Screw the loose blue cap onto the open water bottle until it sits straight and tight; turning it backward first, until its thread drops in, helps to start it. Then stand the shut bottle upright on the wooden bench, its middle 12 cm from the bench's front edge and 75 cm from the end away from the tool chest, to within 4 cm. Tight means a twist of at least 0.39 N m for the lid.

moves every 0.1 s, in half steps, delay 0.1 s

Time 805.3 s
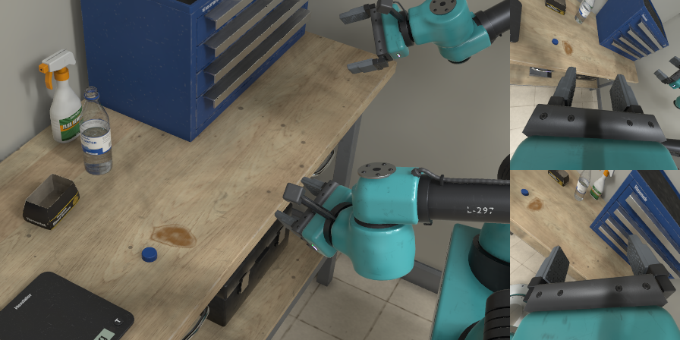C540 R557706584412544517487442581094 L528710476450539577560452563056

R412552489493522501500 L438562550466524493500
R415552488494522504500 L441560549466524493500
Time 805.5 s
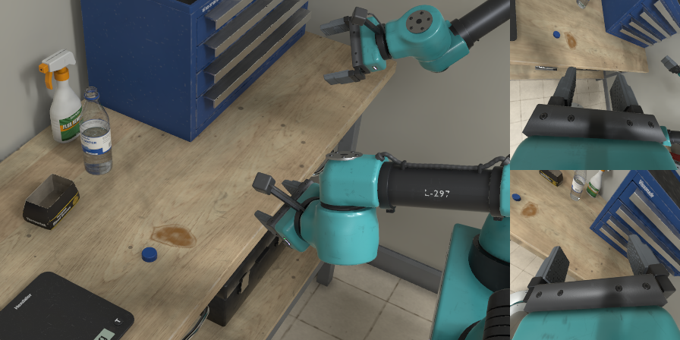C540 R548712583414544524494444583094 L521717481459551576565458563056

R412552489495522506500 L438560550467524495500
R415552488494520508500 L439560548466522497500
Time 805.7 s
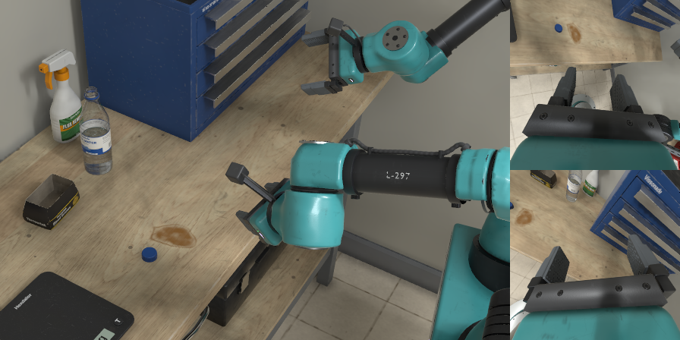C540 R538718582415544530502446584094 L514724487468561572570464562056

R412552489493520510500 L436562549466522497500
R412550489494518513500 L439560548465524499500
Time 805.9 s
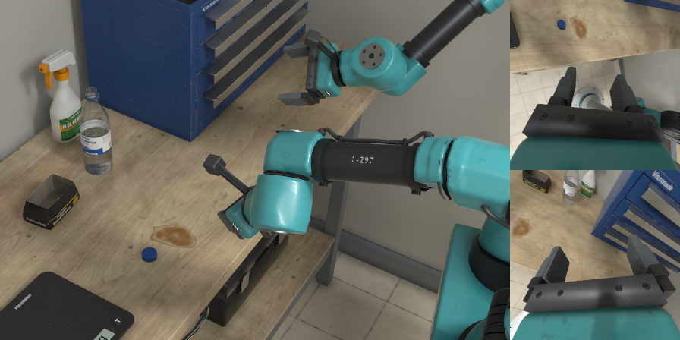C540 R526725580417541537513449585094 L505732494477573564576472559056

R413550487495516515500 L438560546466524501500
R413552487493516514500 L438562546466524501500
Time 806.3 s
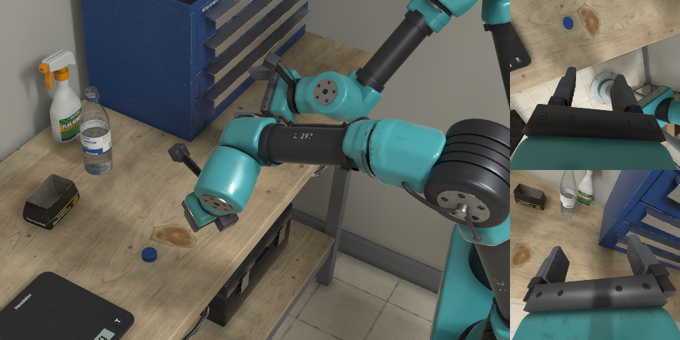C540 R509735577418535545527455585094 L493744503487586549586485550056

R413550487492510521500 L443568541468524507500
R411550486492508521500 L443572539467524509500
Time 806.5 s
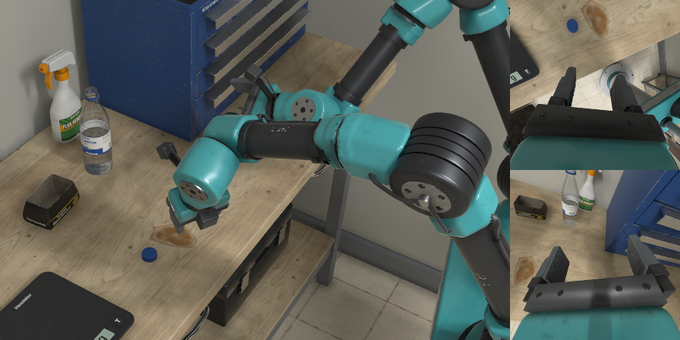C540 R497742575417529548536461585094 L485754508490593536591494541056

R412550489492506521500 L445574536466524510500
R412550489491506523500 L448578535468524511500
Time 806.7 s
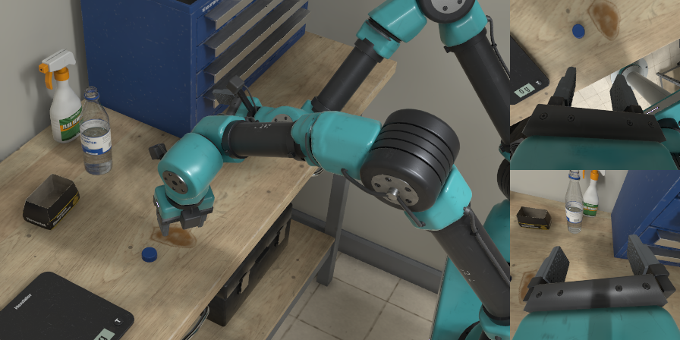C540 R489747574417525549540465585094 L480760511490596527594500534056

R414550490491504524500 L456574532472524511500
R411554491490500526500 L458568527475522510500
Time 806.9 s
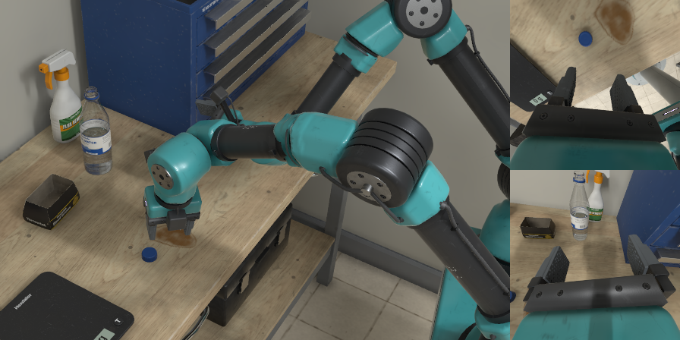C540 R477754573416518551545474585094 L474771516488598515597509522056

R417552498490498526500 L472550517482516509500
R415558506490498526500 L481536513488510507500
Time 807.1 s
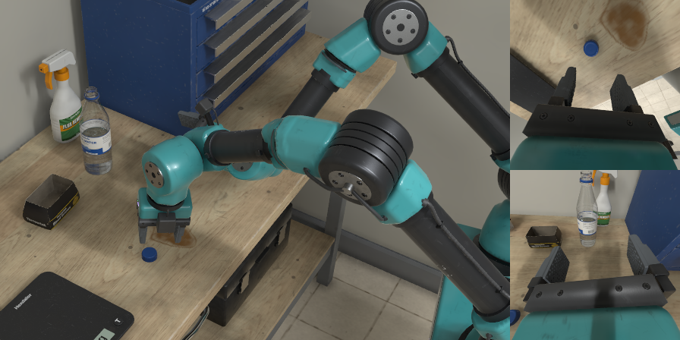C540 R470758572414513550547480586094 L471775518486599509598512516056

R426552511488496525500 L491516505
R437550521487494523500 L495506502499502502500
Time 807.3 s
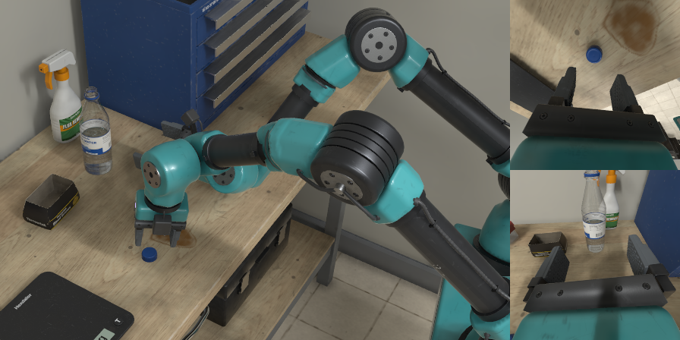C540 R460765573413507549548489587094 L469779519484599506598515513056

R455536520492494516500
R472526517495496511500
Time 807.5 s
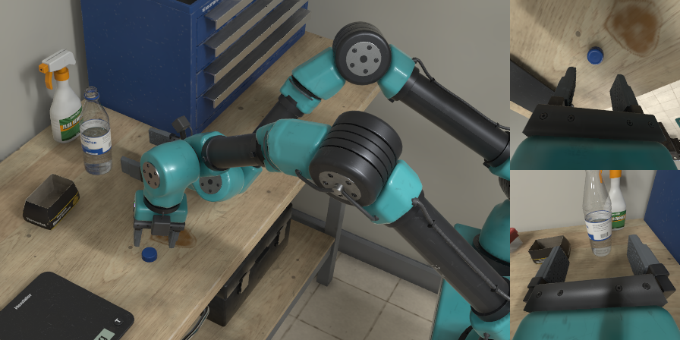C540 R454770575412503547547497588094 L469779519484598506598516512056

R485510508
R496504505
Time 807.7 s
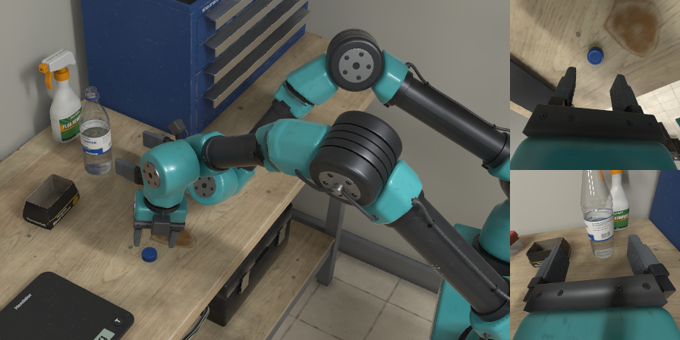C540 R452772577411500546546500589094 L469779519484598506598516512056

hold
hold
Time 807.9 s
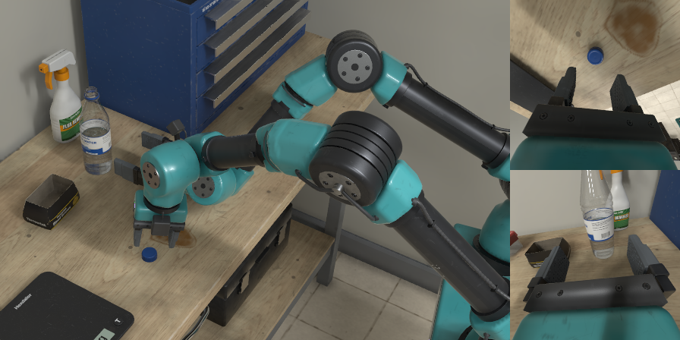C540 R451772577411500546546500589094 L469779519484598506598516512056

R499500502
R493500505 L496510503498500495500
R483500512 L492522507496500489494
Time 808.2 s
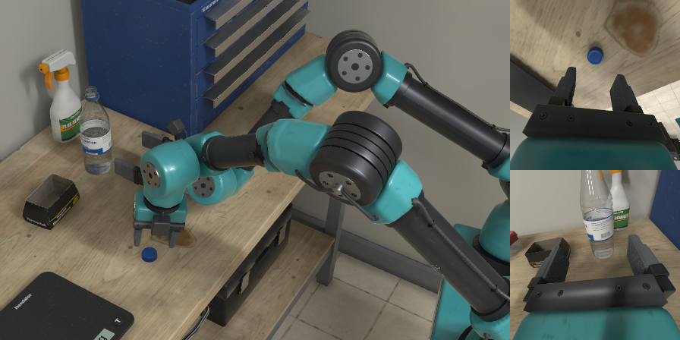C540 R451772577411500546546500589094 L469779519484598506598516512056

R470502526 L489542515493500483500
R459502534 L487552518492500479494
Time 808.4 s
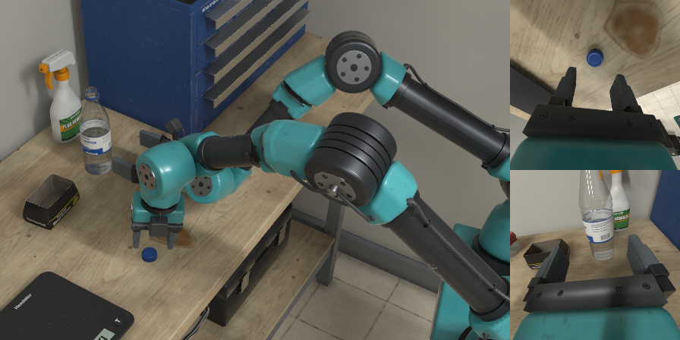C540 R449773578411500546546500589094 L468781520488599505599512512050

R450504536 L489554515493500483500
R446502534 L493542505495500491500
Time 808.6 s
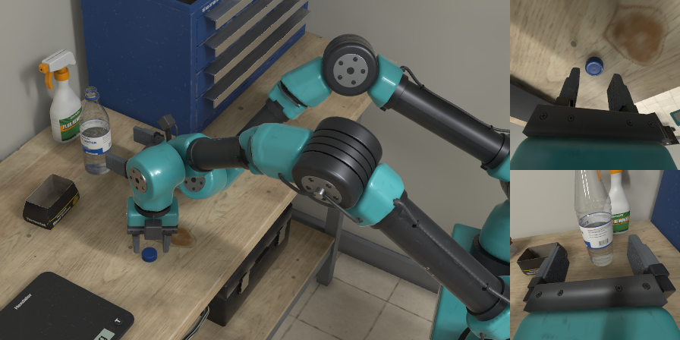C540 R444773583411500546546500589094 L466789522497600501599502512044

R447502532 L499526502
R449500529499500502494 L500514500
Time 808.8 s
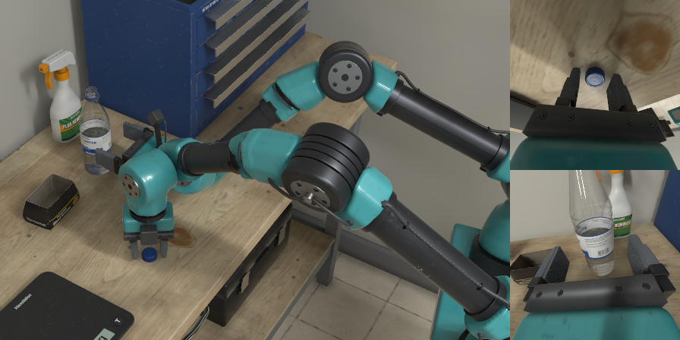C540 R439773586411500546546500589094 L466792523500600500599500512044

R458498522 L500506500
R467500518500500500494
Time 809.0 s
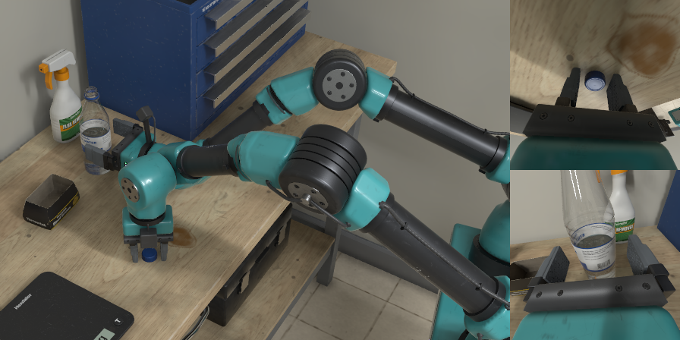C540 R433773589411500546546500589090 L466794523500600500599500512044

R479500512
R488502506500498500494
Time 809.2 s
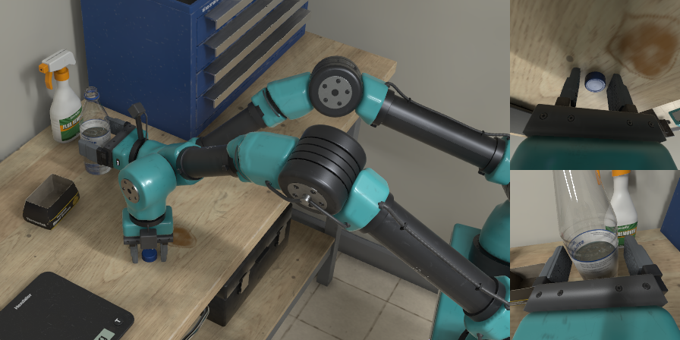C540 R429773591411500546546500589084 L466794523500600500599500512044

hold
R500500500500500500500
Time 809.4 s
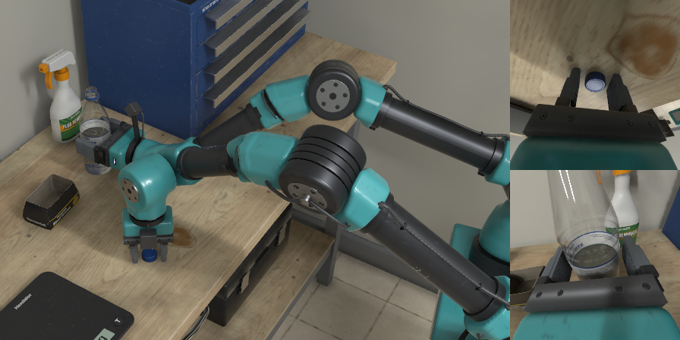C540 R428773592411500546546500589078 L466794523500600500599500512044

R500500500
R500500500500500500494 L500500500500500500494
